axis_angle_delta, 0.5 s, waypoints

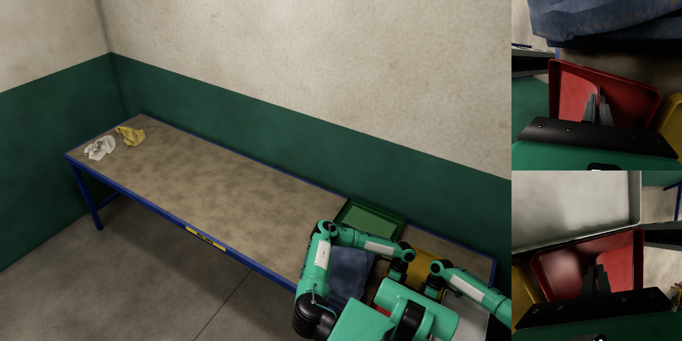R 555 -69 58, -46 -1 -89, -89 -2 46, 6. L 553 79 56, -46 -1 -89, 89 2 -46, 6. Base. Camera -508 53 1470, 64 45 -63, 58 -82 0

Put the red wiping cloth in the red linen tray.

right position: 2.3 0.0 -2.7; rotation: -0.18 0.98 -0.01 2.6; gripper: 0.7
left position: 2.2 0.0 -2.7; rotation: -0.03 1.00 0.03 2.6; gripper: 0.7
base: 0.0 0.0 0.0
